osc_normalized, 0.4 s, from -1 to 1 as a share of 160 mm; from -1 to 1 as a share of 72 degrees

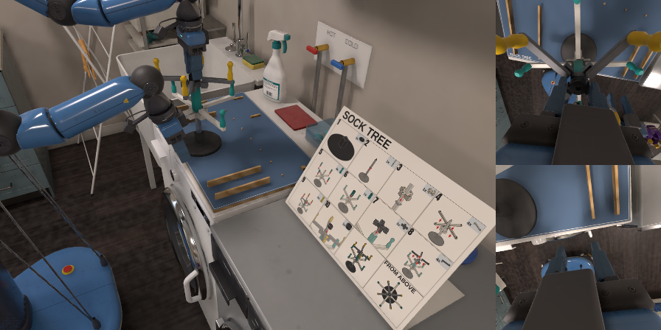R 526 -231 975, 26 0 -97, 0 -100 0, 44. L 635 -67 1115, 0 0 -100, 1 -100 0, 39. Base. Camera 319 -1040 1570, 35 70 -62, 89 -45 0

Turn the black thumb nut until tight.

[0.000, 0.000, 0.000, 0.000, 0.000, 0.000, 0.07, 0.003, 0.001, 0.001, 0.003, 0.001, 0.687, 0.17, 0.000, 0.000, 0.000]
